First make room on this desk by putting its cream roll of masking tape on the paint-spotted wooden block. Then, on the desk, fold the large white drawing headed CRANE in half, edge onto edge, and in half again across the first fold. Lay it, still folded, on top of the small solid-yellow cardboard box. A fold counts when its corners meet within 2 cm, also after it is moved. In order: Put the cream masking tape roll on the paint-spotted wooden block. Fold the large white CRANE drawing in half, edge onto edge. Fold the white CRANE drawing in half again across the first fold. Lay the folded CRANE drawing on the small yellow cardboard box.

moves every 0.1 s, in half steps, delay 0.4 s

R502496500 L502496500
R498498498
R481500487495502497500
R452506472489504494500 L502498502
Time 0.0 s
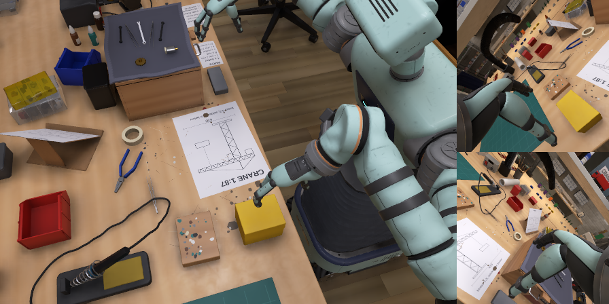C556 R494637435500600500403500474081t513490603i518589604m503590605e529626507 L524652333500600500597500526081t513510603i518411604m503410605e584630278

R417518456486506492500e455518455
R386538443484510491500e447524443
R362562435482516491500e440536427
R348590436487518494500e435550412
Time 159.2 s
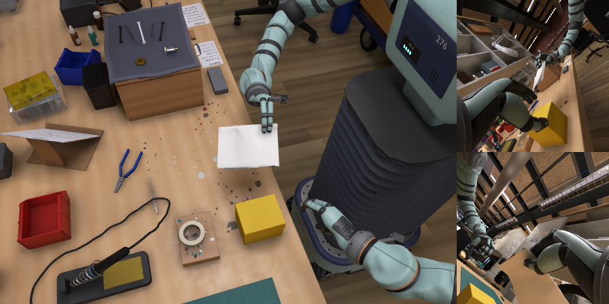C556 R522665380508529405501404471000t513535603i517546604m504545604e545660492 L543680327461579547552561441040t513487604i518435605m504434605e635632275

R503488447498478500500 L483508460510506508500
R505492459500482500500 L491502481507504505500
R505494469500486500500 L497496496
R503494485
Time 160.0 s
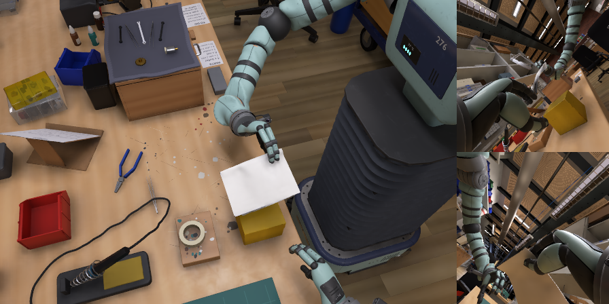C556 R523660357538527412510404475000t513535603i517546604m504545604e532652464 L535683310456564563537577448040t513487604i518435605m504434605e626644279

hold
hold
R501496504
hold
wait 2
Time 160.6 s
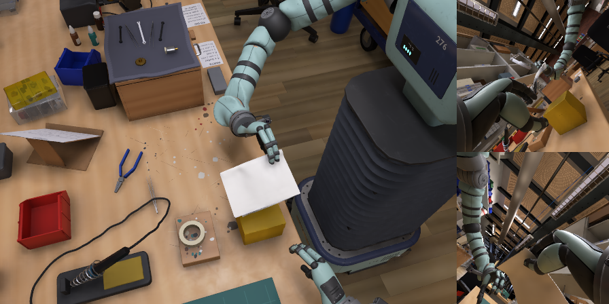C556 R522660357538527412510404475000t513535603i517546604m504545604e532652464 L535683310456564563537577448040t513487604i518435605m504434605e626644279

R502510502 L482496501498500500500
R502522502500498502500 L464498501
R500530502 L458498502
R502536500 L458496502
R504540499502500502500 L458498502
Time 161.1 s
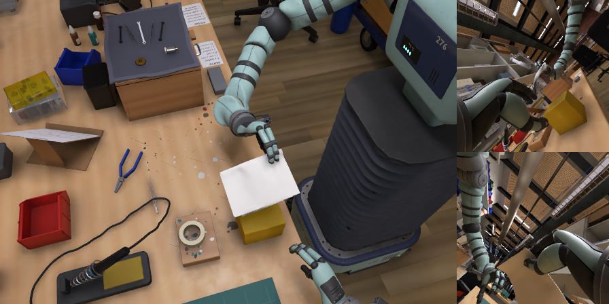C556 R522660357538527412510404475000t513535603i517546604m504545604e532652463 L535683310456564563537577448040t513487604i518435605m504434605e625645279

R504542499 L458496502498500500500
R504542499502498502500 L458496504
R502544500502498502500 L460498503498500498500
R502542502507500503500 L460498501
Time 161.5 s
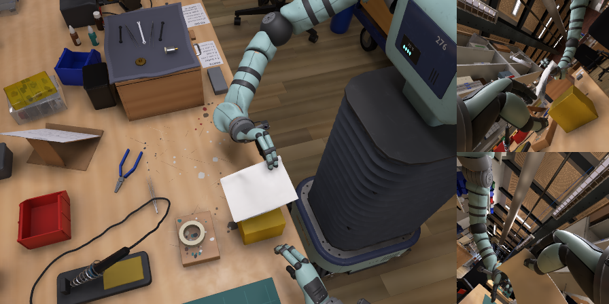C556 R522668357538528412511404474000t513535603i517546604m504545604e534655460 L525684310456564563537577447040t513487604i518435605m504434605e615647281

R502542502509500504500 L458496502
R500536502509500504500 L460496501498498500500
R502532502509500504500 L464498502
R503528504509500504500 L478496502
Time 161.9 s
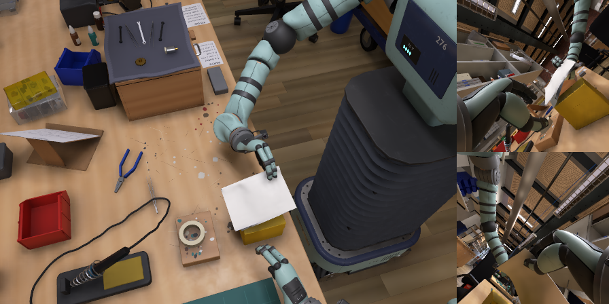C556 R523678356539530413513405472000t513535603i517546604m504545604e536658455 L516684310457565563537576446040t513487604i518435605m504434605e605648285

R502522502507500503500
R504516501504500501500
R502512502504500501500
hold
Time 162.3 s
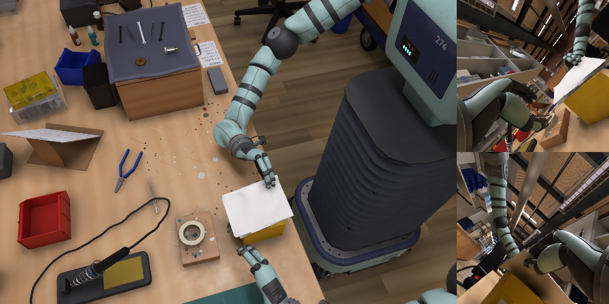C556 R523687356538537415515407466000t513535603i517546604m504545604e537659452 L507684309457565562537576446040t513487604i518435605m504434605e597648288

hold
R503496504
hold
hold
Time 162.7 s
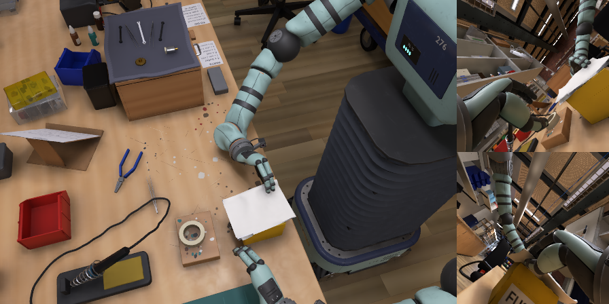C556 R523691356538541417517409463000t513535603i517546604m504545604e538659450 L506684309457566562537575446040t513487604i518435605m504434605e597648288

hold
L503496504
L503494506
L503494504
